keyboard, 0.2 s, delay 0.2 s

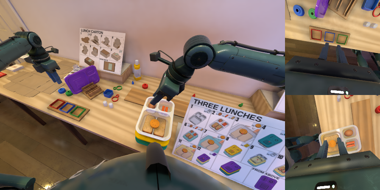R 48 295 281, -40 91 14, 33 0 94, 31. L -473 356 474, -1 100 -1, 92 0 -40, 25. Base. Head 6 45. Camera 576, 0 70 71, 100 0 0

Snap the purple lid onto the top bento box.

B 10 30 -3.3
